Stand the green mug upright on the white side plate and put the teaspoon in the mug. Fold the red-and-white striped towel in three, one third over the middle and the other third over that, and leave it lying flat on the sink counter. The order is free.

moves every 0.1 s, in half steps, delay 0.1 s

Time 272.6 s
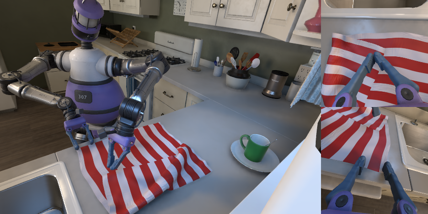C529 R428636398555547431422500437045e322595459 L469623363476588460414500551000e502554462

L590468524506464497500
L596484521505464499500
L599494520503462499500
L602496520503462499500
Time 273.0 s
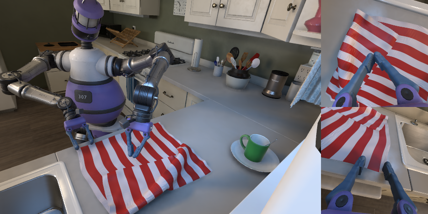C529 R428636398555547431422500437045e322595459 L492617369490590458402500521000e509550470

L603496518503464499500e519492527
L605496519503464499500
L602496520503462499500
L602498520501462498500
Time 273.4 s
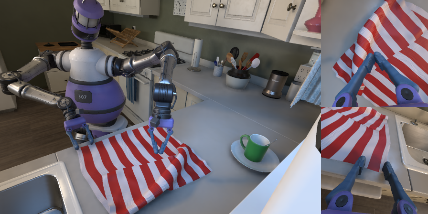C529 R428636398555547431422500437045e322595459 L512616373501591458400499497000e513549475

L602500520501464498500
L599514513500468500500
L596532505498472499500
L582554494495482497500
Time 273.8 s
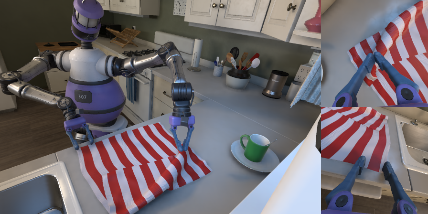C529 R428636398555547431422500437045e322595459 L534617377511591460404499471000e516553476

L562568485493490496500
L535566488e498532480
L512554495
L492538502
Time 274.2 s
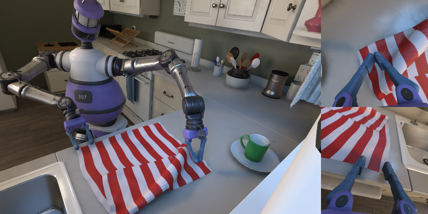C529 R428636398555547431422500437045e322595459 L546632375516589458407500465000e517561472

L479530509502504501500
L469516514504508500500
L460506516506510501500
L458500517506510501500
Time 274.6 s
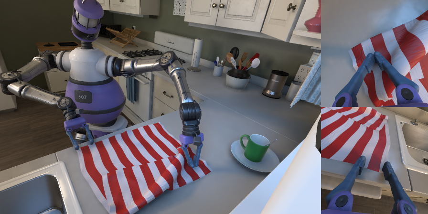C529 R428636398555547431422500437045e322595459 L540636377514590459405500468000e518559474

L459500518506510501500
L459500515505512503500
L457502514508512502500
L456502512508514502500
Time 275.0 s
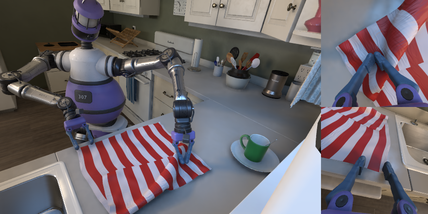C529 R428636398555547431422500437045e322595459 L531636381509592462403500476000e518557476

L455500506506516501500
L456502504506516501500e490490494
L455502502506518501500
L455502497506518501500
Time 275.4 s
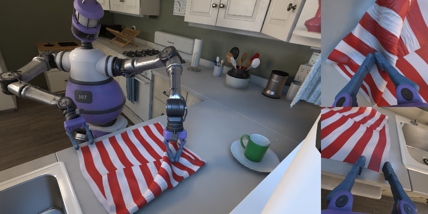C529 R428636398555547431422500437045e322595459 L521636383505594466401500488000e516555475

L456502493504518500500
L457502491504518500500
L457500491502518501500
L456500488502516501500
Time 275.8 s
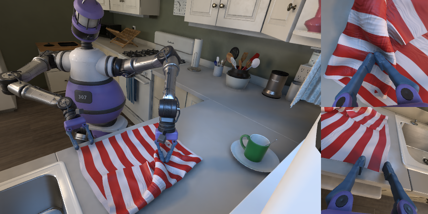C529 R428636398555547431422500437045e322595458 L512636381500595469400501502000e514555473

L457502487500516500500
L468502488499514502500
L479502492499510502500
L490500494
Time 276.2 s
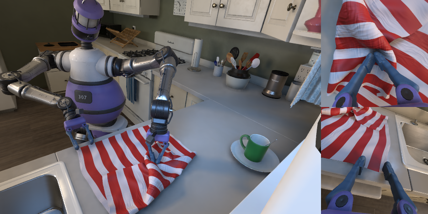C529 R428636398555547431422500437045e322595459 L503636379496595469401500514000e512555470

L495500497
hold
hold
L512500500500498500500
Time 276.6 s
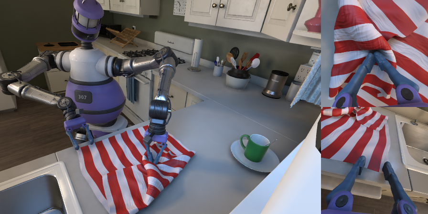C529 R428636398555547431422500437045e322595459 L502636378495595469401500514000e512555470

L521498500500496500500
L530490504503490499500
L537478508503486499500
L532458512504484500500
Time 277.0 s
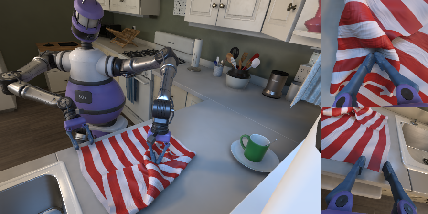C529 R428636398555547431422500437045e322595458 L507635379497595470400500509000e513555472

L526444520509480501511
L516440537512474500500e497458526
L509448556513468501524e501454535
L504460569512466503500e507460543
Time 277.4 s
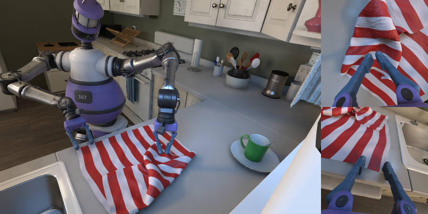C529 R428636398555547431422500437045e322595459 L512621388502597477401499488024e514547478

L501470574512466503513e509464549
L499472578514466504500e507466548
L498474575514466504507
L497480561511474502500
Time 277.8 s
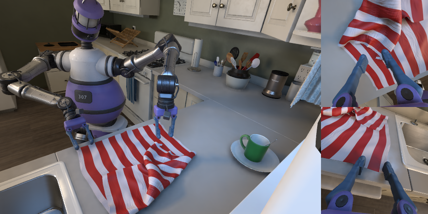C529 R428636398555547431422500437045e322595459 L512615402504599485406499466042e516540489

L497486542509482501500
L499494522506490501500
hold
L500502500
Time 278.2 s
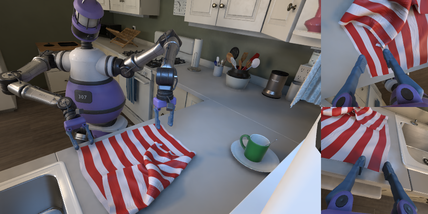C529 R428636398555547431422500437045e322595459 L512612410505599490411500455044e516538493

hold
hold
hold
L498504496500506500500
L496508495502514501500
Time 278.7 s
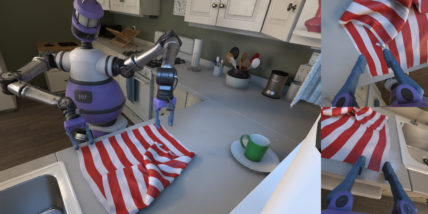C529 R428636398555547431422500437045e322595459 L512613410505599491410500455044e516538492

L493514492503524499500
L492518491503532499500
L490520490504536500500
L492520491504536500500
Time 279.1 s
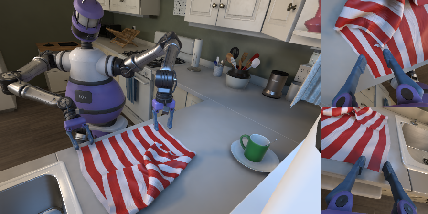C529 R428636398555547431422500437045e322595459 L510616408503600492403501474044e517541489

L492520491504536500500
L490518490503536499500
L490518490503534499500
L490520490504534500500
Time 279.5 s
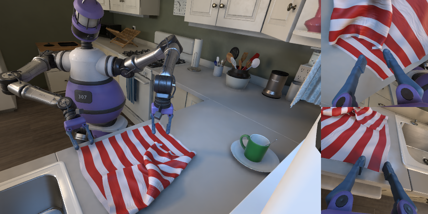C529 R428636398555547431422500437045e322595459 L508620406501600494400502502044e517545486

L492520491504534500500
L492520491503534499500e494508483
L492518491503536499500e494508483
L490518490503536502500e495510481
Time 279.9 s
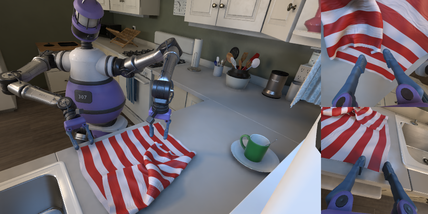C529 R428636398555547431422500437045e322595459 L506624404501600497404501528044e516547481

L490524490503534502500e495514481
L492530491503530499500
L494536494503520499500
L497540498
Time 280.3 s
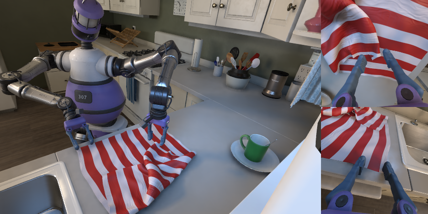C529 R428636398555547431422500437045e322595459 L504630402500600500414500550044e515550477

L500534500
L502524501
L501512498
L501504498
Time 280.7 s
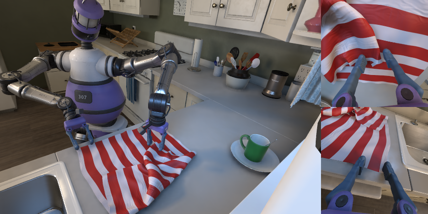C529 R428636398555547431422500437045e322595459 L504636402500600501414500552044e515552476

hold
L500500500500500500497
hold
L500502500500500500486
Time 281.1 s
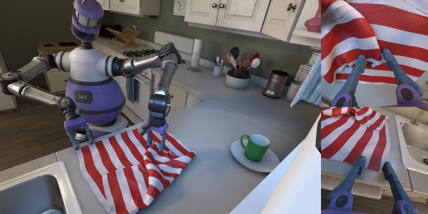C529 R428636398555547431422500437045e322595459 L504636402500600500414500552041e515552476

hold
hold
hold
L500500500500500500489
